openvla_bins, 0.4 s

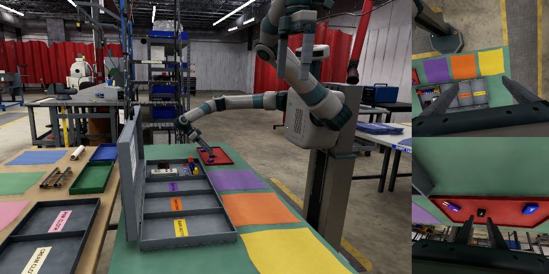R 29 89 1687, 69 70 17, 0 -24 97, 38. L 252 -183 800, -2 97 24, 19 25 -95, 128. Base. Camera 537, 2 -97 -24

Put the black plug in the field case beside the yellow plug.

127 140 130 128 128 128 76 128 128 128 128 128 128 255 128 128 128
